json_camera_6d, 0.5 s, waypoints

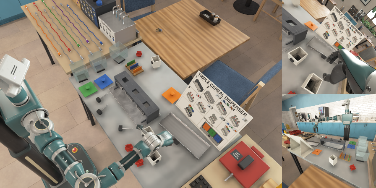R 112 267 1211, -2 58 81, 76 -52 39, 41, tips 15 19 124, 23 75 125, 7 76 125, -10 40 65, -21 39 59. Base. Camera 1320, 0 -58 -82
{"arm": {"position": [0.112, 0.267, 1.211], "rotation": [-0.654, -0.620, 0.432, 0.756, -0.525, 0.391], "gripper": 0.041, "thumb": [0.015, 0.019, 0.124], "index": [0.023, 0.075, 0.125], "middle": [0.007, 0.076, 0.125], "ring": [-0.010, 0.040, 0.065], "little": [-0.021, 0.039, 0.059]}, "base": [0.000, 0.000, 0.000]}

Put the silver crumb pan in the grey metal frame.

{"arm": {"position": [0.218, 0.266, 1.355], "rotation": [-0.685, -0.595, 0.421, 0.729, -0.553, 0.403], "gripper": 0.045, "thumb": [0.015, 0.017, 0.124], "index": [0.024, 0.078, 0.125], "middle": [0.007, 0.077, 0.125], "ring": [-0.010, 0.040, 0.065], "little": [-0.021, 0.039, 0.060]}, "base": [0.000, 0.000, 0.000]}
